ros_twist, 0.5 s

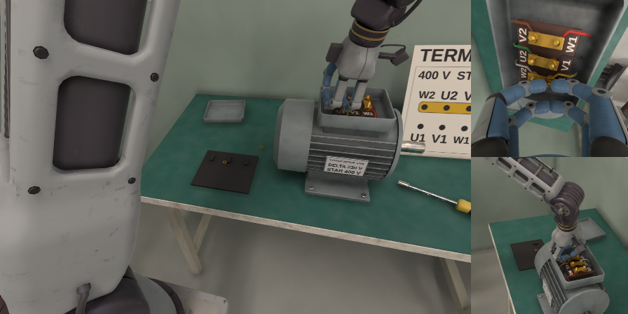R 801 -281 229, 16 17 -97, -97 -18 -19, 5, tips 19 -11 130, 18 10 130, -18 6 130, -18 -6 130. Base. Camera 275 -214 535, 70 23 -68, 25 -96 -7

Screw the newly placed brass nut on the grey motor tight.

twist: {linear: {x: 0.015, y: -0.001, z: -0.002}, angular: {x: 0.00, y: 0.01, z: -0.71}}
gripper: {position: 0.000}
thumb: {thumb_x: 0.000, thumb_y: 0.000, thumb_z: 0.000}
index: {index_x: 0.000, index_y: 0.000, index_z: 0.000}
middle: {middle_x: 0.000, middle_y: 0.000, middle_z: 0.000}
ring: {ring_x: 0.000, ring_y: 0.000, ring_z: 0.000}
cmd_vel: {linear: {x: 0.000, y: 0.000}, angular: {z: 0.000}}
